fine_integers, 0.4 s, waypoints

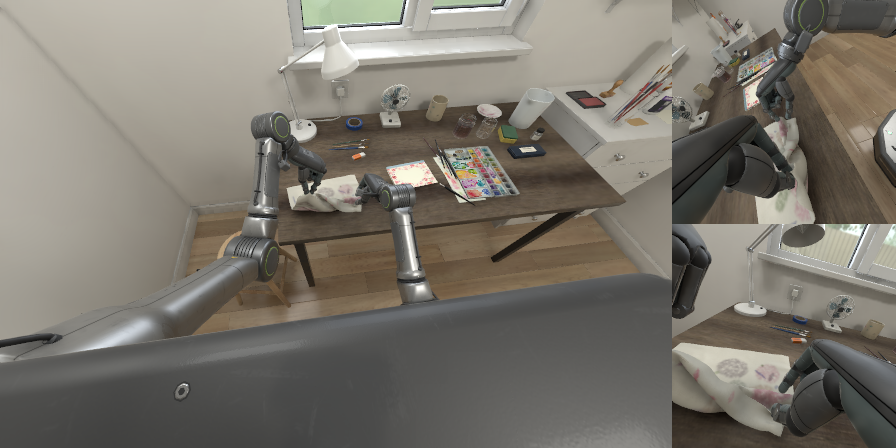R 631 -162 57, 18 34 -92, 97 -21 11, 7, tips 18 38 148, 19 74 150, 7 52 86, -12 48 76, -25 47 69. L 624 13 135, -9 18 -98, -19 96 19, 0, tips 17 -46 150, 20 -62 150, 7 -54 74, -12 -51 66, -26 -50 60. Camera 123 -10 728, 51 -7 -86, -13 -99 0
63129,-16241,5652,-22655,-18775,-5427,718,1767,3793,14780,1874,7413,14961,716,5169,8640,-1172,4787,7624,-2510,4720,6880,62437,1260,13500,3118,-30371,-2899,0,1655,-4578,14957,1952,-6246,14984,723,-5429,7384,-1184,-5131,6634,-2614,-4970,5999

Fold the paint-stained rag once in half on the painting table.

65385,-16194,7280,-22128,-19501,-4702,2093,1764,2819,14774,1746,8307,14918,711,5190,8753,-1172,4787,7824,-2516,4619,7124,65293,1905,7785,3444,-31000,-2027,0,2054,-7480,13856,2452,-3547,13784,723,-5390,7324,-1199,-5174,6617,-2560,-5009,6014
